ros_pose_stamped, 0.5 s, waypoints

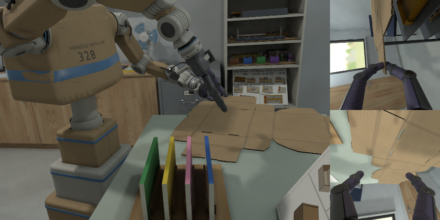R 565 -116 940, 46 23 -86, -23 96 13, 100, tips 0 -59 146, 0 58 147. L 506 317 804, 89 -40 -23, -21 10 -97, 0, tips 0 5 145, 0 -8 145. Base. Camera 683 -842 1169, -35 88 -33, 94 34 -7
right_pose: {position: {x: 0.5648, y: -0.1157, z: 0.9401}, orientation: {x: -0.097, y: 0.960, z: 0.093, w: 0.247}}
right_gripper: {position: 0.1000}
right_thumb: {thumb_x: 0.0000, thumb_y: -0.0588, thumb_z: 0.1459}
right_index: {index_x: 0.0000, index_y: 0.0579, index_z: 0.1471}
left_pose: {position: {x: 0.5056, y: 0.3171, z: 0.8044}, orientation: {x: -0.424, y: 0.660, z: -0.521, w: 0.335}}
left_gripper: {position: 0.0000}
left_thumb: {thumb_x: 0.0000, thumb_y: 0.0048, thumb_z: 0.1450}
left_index: {index_x: 0.0000, index_y: -0.0079, index_z: 0.1447}
base: {forward: 0.0000, left: 0.0000, turn_left: 0.000}

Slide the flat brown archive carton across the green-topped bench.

right_pose: {position: {x: 0.6453, y: -0.1001, z: 0.8839}, orientation: {x: -0.066, y: 0.925, z: 0.084, w: 0.365}}
right_gripper: {position: 0.1007}
right_thumb: {thumb_x: 0.0000, thumb_y: -0.0593, thumb_z: 0.1462}
right_index: {index_x: 0.0000, index_y: 0.0577, index_z: 0.1469}
left_pose: {position: {x: 0.4047, y: 0.2978, z: 0.8015}, orientation: {x: -0.404, y: 0.670, z: -0.535, w: 0.319}}
left_thumb: {thumb_x: 0.0000, thumb_y: -0.0249, thumb_z: 0.1241}
left_index: {index_x: 0.0000, index_y: 0.0332, index_z: 0.1134}
